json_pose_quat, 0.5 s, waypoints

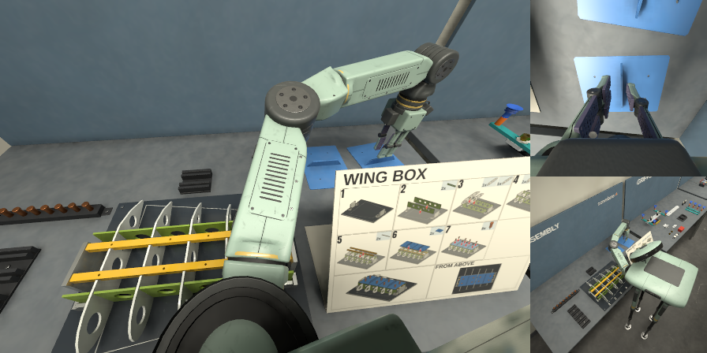R 583 -518 66, -1 1 -100, 100 -7 -1, 26. Base. Head -17 49. Camera 231 -23 481, 63 -20 -75, -30 -96 0
{"arm": {"position": [0.583, -0.518, 0.066], "rotation": [0.005, -0.732, -0.681, 0.001], "gripper": 0.026}, "base": [0.000, 0.000, 0.000], "head": [-0.301, 0.849]}

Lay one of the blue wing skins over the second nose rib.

{"arm": {"position": [0.593, -0.555, 0.053], "rotation": [0.003, -0.731, -0.683, 0.000]}}
